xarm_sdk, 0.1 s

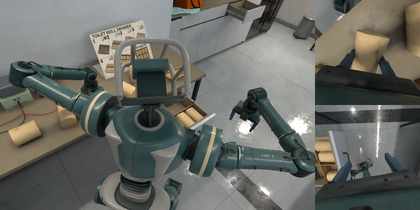R 386 -367 942, 8 -3 -100, -34 -94 0, 98. L 274 420 856, 0 0 -100, -22 98 0, 67. Base. Camera -387 -146 1727, 66 20 -72, 35 -93 7
right.set_servo_cartesian([386.3, -366.7, 942.1, 180.0, -4.8, -20.1])
right.set_gripper_position(756)
left.set_servo_cartesian([273.6, 419.9, 855.6, 180.0, -0.2, -167.5])
left.set_gripper_position(514)
base.move(0.0, 0.0, 0.0)

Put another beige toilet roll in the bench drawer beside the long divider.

right.set_servo_cartesian([386.2, -366.6, 942.1, 180.0, -4.8, -20.1])
left.set_servo_cartesian([273.7, 420.2, 855.6, 179.8, -0.1, -167.4])
left.set_gripper_position(502)
